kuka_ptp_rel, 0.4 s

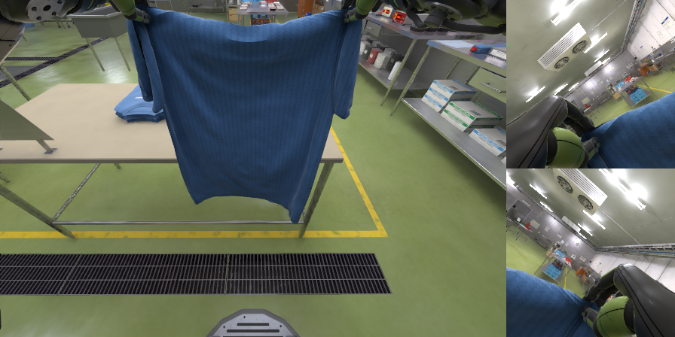R joints 122 49 -87 111 -134 71 -111, 562 -182 1275, 71 0 -70, 70 0 71, 0, tips 16 46 121, 23 59 126, 4 58 125, -13 52 122, -28 54 110. L joints 101 49 -59 112 41 -79 55, 561 206 1274, 71 0 -70, -70 0 -71, 0, tips 17 -46 121, 20 -62 126, 5 -57 125, -12 -54 122, -28 -56 109. Torso joints 363. Base. Head 0 46. Camera 102 0 1333, 70 0 -72, 0 -100 0

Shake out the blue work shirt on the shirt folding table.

R: PTP_REL {A1 0.10, A2 0.02, A3 0.05, A4 0.16, A5 0.04, A6 0.15, A7 0.04}
R: GRIP(0.3)
L: PTP_REL {A1 0.05, A2 0.11, A3 0.07, A4 0.17, A5 0.07, A6 -0.09, A7 0.03}
SET_base({forward -13.7, left -0.1, turn_left -0.01})
